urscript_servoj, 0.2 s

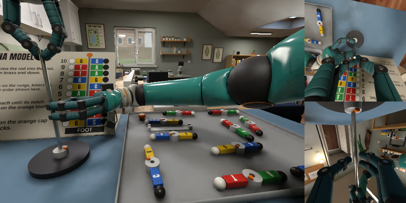R joints 74 31 -54 51 -24 77 -10, 530 41 125, -30 95 1, -95 -30 0, 16, tips 0 -17 145, 12 17 147, -12 16 147. L joints 125 42 -88 75 -67 90 137, 534 48 242, 0 1 -100, 20 98 1, 0, tips 0 6 144, 12 -11 146, -12 -2 145. Torso joints 447. Base. Head -24 15. Camera 191 -38 216, 88 -39 -26, -40 -91 0
servoj([1.2870, 0.5386, -0.9374, 0.8946, -0.4188, 1.3383, -0.1782]) # right
rq_move(222) # right
set_thumb([0.000, -0.017, 0.145]) # right
set_index([0.012, 0.017, 0.147]) # right
set_middle([-0.012, 0.016, 0.147]) # right
servoj([2.1886, 0.7374, -1.5406, 1.3166, -1.1659, 1.5691, 2.3908]) # left
rq_move(255) # left
set_thumb([0.000, 0.006, 0.144]) # left
set_index([0.012, -0.011, 0.146]) # left
set_middle([-0.012, -0.002, 0.145]) # left
set_torso([0.447])
set_base([0.000, 0.000, 0.0000])
set_head([-0.4158, 0.2623])

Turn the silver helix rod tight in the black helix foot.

servoj([1.2861, 0.5401, -0.9373, 0.8985, -0.4189, 1.3364, -0.1777]) # right
rq_move(221) # right
set_middle([-0.012, 0.017, 0.147]) # right
servoj([2.1577, 0.7252, -1.4822, 1.3119, -1.2028, 1.6062, 1.9215]) # left
set_thumb([0.000, -0.008, 0.136]) # left
set_index([0.012, 0.004, 0.140]) # left
set_middle([-0.012, 0.008, 0.139]) # left
set_base([0.000, 0.000, -0.0001])
